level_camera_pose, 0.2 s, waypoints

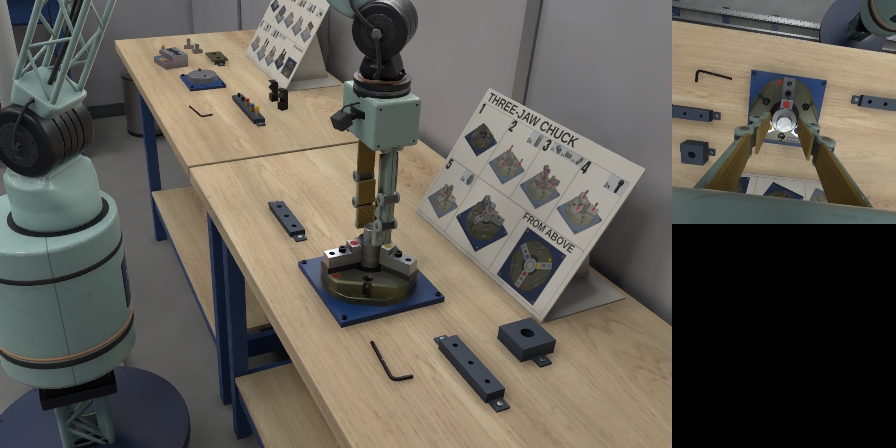R 82 588 1033, 0 100 0, -40 0 92, 54. Base. Camera 717, 1 50 87, 100 -3 0
R521647508500600500460500592054 B500500500

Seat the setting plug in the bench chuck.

R521642508500600500460500592060
